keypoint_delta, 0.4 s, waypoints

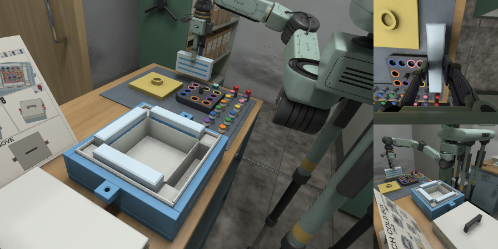R 82 319 953, 0 100 1, 43 0 90, 33. Base. Camera 1260, 8 58 81, 99 -13 0

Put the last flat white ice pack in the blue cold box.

R497448360518499503482499493 B500500500
